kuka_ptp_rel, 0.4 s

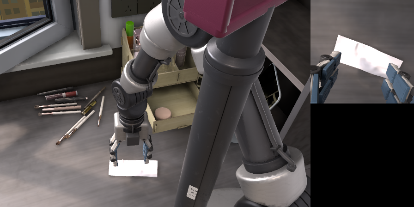R joints -65 35 122 0 23 33, 197 357 75, 0 0 -100, 54 -84 0, 76. Torso joints 14. Camera -296 117 845, 66 24 -71, 41 -91 7

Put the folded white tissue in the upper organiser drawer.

PTP_REL {A1 1.16, A2 1.42, A3 1.04, A4 0.04, A5 -2.50, A6 2.20}
GRIP(51.7)
